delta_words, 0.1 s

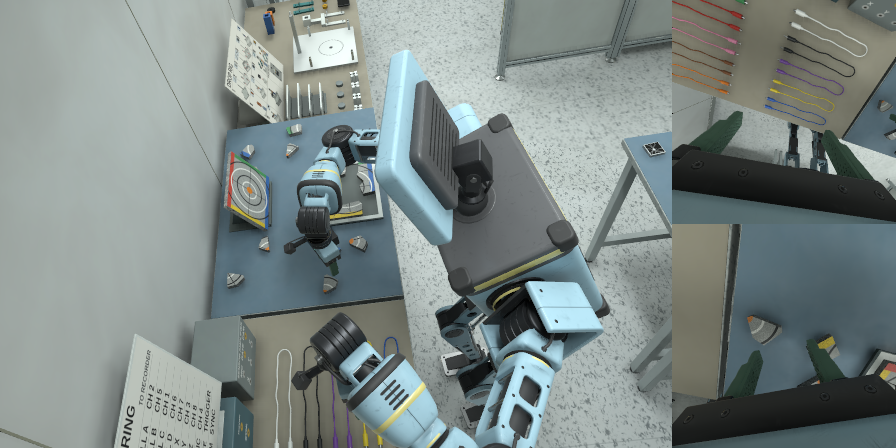R -210 1232 758, 1 100 0, -54 0 84, 62. L -112 986 329, 1 100 0, -19 0 98, 110. Base. Camera 2158, -12 80 58, 99 15 0

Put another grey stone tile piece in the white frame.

R left 11 down 3 near 28 cw 4 L right 0
